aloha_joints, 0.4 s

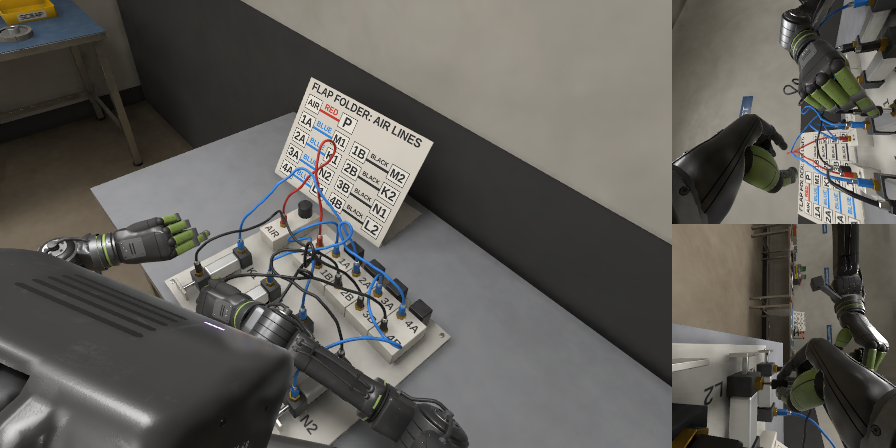R joints 36 13 -66 105 17 -42 -29, 448 143 85, 72 22 -66, -11 97 21, 0, tips 10 34 124, 17 55 125, 6 45 63, -10 43 56, -22 41 51. L joints 16 62 -26 107 -30 31 37, 503 200 206, 84 -42 -34, 24 85 -47, 17, tips 15 -24 125, 15 -70 125, 7 -44 74, -10 -40 66, -21 -39 59. Torso joints 461. Base. Camera -16 -129 826, 70 8 -71, 17 -98 6
[0.287, 1.073, -0.455, 1.870, -0.521, 0.541, 0.654, 0.18, 0.015, -0.024, 0.125, 0.015, -0.070, 0.125, 0.007, -0.044, 0.074, -0.010, -0.040, 0.066, -0.021, -0.039, 0.059, 0.624, 0.230, -1.152, 1.833, 0.291, -0.740, -0.499, 0.00, 0.010, 0.034, 0.124, 0.017, 0.055, 0.125, 0.006, 0.045, 0.063, -0.010, 0.043, 0.056, -0.022, 0.041, 0.051, 0.461, 0.000, 0.000, 0.000]

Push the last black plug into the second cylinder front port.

[0.287, 1.073, -0.455, 1.870, -0.521, 0.541, 0.654, 0.18, 0.015, -0.024, 0.125, 0.015, -0.070, 0.125, 0.007, -0.044, 0.074, -0.010, -0.040, 0.066, -0.021, -0.039, 0.059, 0.618, 0.230, -1.155, 1.824, 0.287, -0.729, -0.502, 0.00, 0.019, 0.067, 0.109, 0.022, 0.024, 0.108, 0.006, 0.045, 0.063, -0.010, 0.043, 0.056, -0.021, 0.041, 0.052, 0.461, 0.000, 0.000, 0.000]
